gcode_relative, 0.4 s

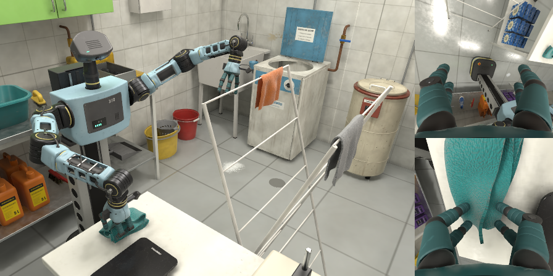R 558 -307 892, -23 0 -97, 97 0 -23, 42, tips 18 -31 130, 19 28 130, -19 27 130, -19 -30 130. L 468 450 1155, 3 -33 -94, 22 -92 33, 112, tips 19 66 131, 19 -66 131, -19 -66 131, -19 66 131. Camera 1311 -775 1701, -54 69 -48, 78 63 2

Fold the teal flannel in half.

T1 G91 G1 X5.2 Y0.8 Z-1.3 A0.0 B0.0 C0.0 S16.9
T1 M100 (thumb) 0.0 8.6 -0.4
T1 M100 (index) 0.0 -9.8 -0.7
T1 M100 (middle) 0.0 -8.7 -0.7
T1 M100 (ring) 0.0 9.5 -1.3
